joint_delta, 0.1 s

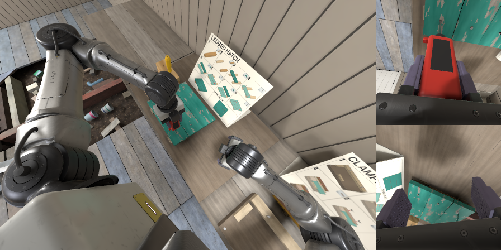R joints 58 25 -75 129 50 -99 -12, 384 -22 192, 28 17 -94, -92 -22 -31, 94. L joints 90 63 -95 142 89 -80 153, 322 221 248, -4 -12 -99, 96 -27 0, 42. Torso joints 346. Base. Head 41 68. Camera 203 37 710, 28 25 -93, 66 -75 0

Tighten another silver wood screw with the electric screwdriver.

R500501500501500500500500 L491499495500487505501489 B500500500
